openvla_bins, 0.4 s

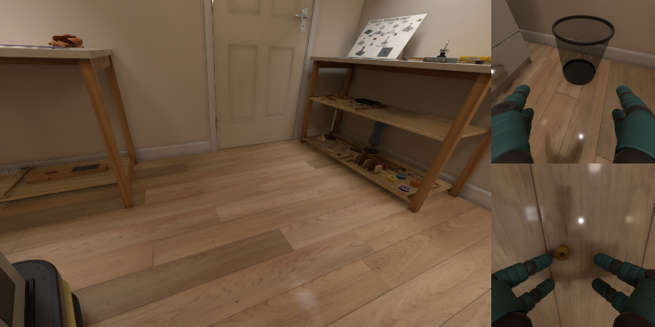R -1069 687 253, -3 88 48, 32 47 -83, 48, tips 18 -32 116, 19 32 116, -19 32 116, -19 -32 116. L -835 556 -155, -63 74 -22, -67 -37 64, 112, tips 19 66 131, 19 -66 131, -19 -66 131, -19 66 131. Base. Camera 775, 3 -88 -48

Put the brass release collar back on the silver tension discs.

128 128 128 128 128 128 103 128 130 126 128 126 126 128 126 126 128 130 126 128 128 128 128 128 128 255 128 128 128 128 128 128 128 128 128 128 128 128 128 128 128
